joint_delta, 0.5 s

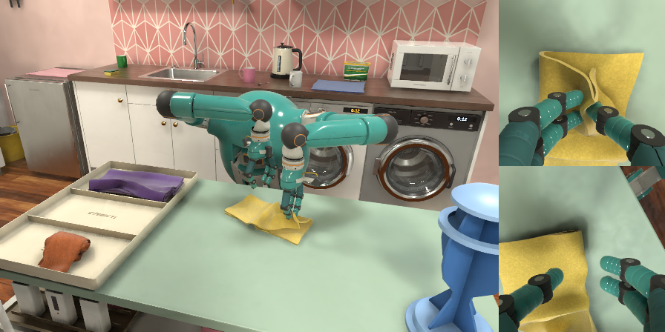R joints 144 31 -80 95 -68 88 126, 405 99 879, -2 1 -100, -85 53 2, 36, tips 0 -27 146, 12 26 146, -12 26 146. L joints 129 77 -81 102 -74 93 41, 523 223 855, -3 1 -100, 97 -24 -3, 1, tips 0 13 147, 12 -6 148, -12 -5 148. Torso joints 282. Base. Camera 1433 367 1408, -88 -26 -41, -29 96 1

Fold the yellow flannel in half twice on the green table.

R500500500500500500500501t500500500i500500500m500501500 L498556515526508518436499t500468482i500522488m500523487 B500500500
